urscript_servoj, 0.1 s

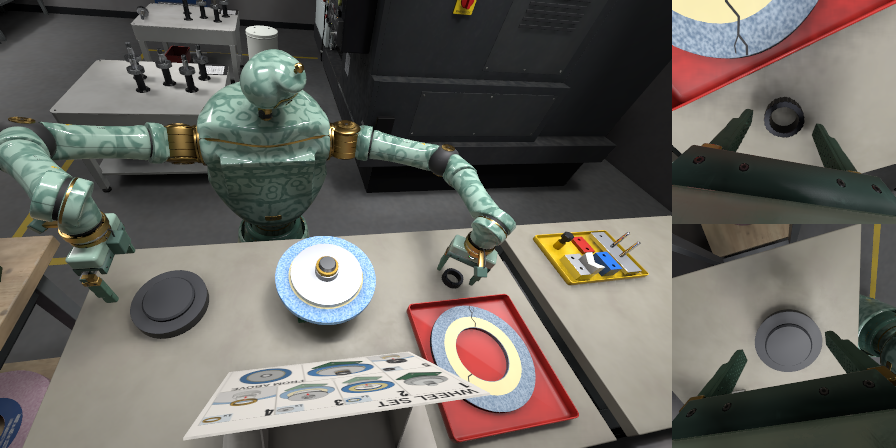R joints 147 57 -116 101 -108 119 -87, 506 -328 158, 0 -1 -100, -100 5 0, 110. L joints 112 67 -91 77 -128 118 111, 552 495 39, -2 -1 -100, -64 -77 2, 84. Torso joints 183. Base. Camera 928 -13 731, -64 21 -74, 21 97 10
servoj([2.5723, 1.0031, -2.0164, 1.7684, -1.8808, 2.0731, -1.5239]) # right
rq_move(0) # right
servoj([1.9512, 1.1690, -1.5872, 1.3399, -2.2272, 2.0519, 1.9358]) # left
rq_move(61) # left
set_torso([0.183])
set_base([0.000, 0.000, 0.0000])

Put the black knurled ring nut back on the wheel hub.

servoj([1.9022, 1.1731, -1.5718, 1.3444, -2.2082, 1.9960, 1.9658]) # left
